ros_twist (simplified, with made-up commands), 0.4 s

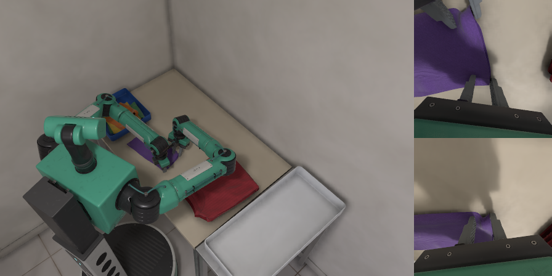R 532 -38 15, -27 3 -96, 2 -100 -3, 30. L 413 -30 13, 2 3 -100, -48 -87 -4, 30. Base. Camera -304 -755 1543, 52 33 -79, 53 -85 0

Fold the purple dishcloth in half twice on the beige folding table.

right_twist: {linear: {x: 0.001, y: 0.011, z: 0.000}, angular: {x: 0.02, y: 0.00, z: 0.00}}
right_gripper: {position: 0.022}
left_twist: {linear: {x: 0.005, y: 0.010, z: 0.000}, angular: {x: 0.03, y: -0.01, z: 0.00}}
left_gripper: {position: 0.022}
cmd_vel: {linear: {x: 0.000, y: 0.000}, angular: {z: 0.000}}
